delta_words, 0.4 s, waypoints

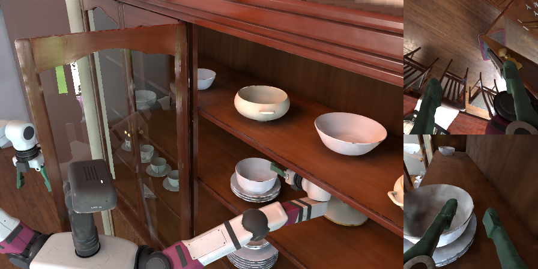R 289 716 1065, -36 25 90, 93 15 33, 45. L -563 744 985, 0 100 0, 99 0 -16, 100. Camera 851, 0 48 88, 100 -1 0

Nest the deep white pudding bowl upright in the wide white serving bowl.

R down 2 away 6 tipnear 2 cw 1 L near 1
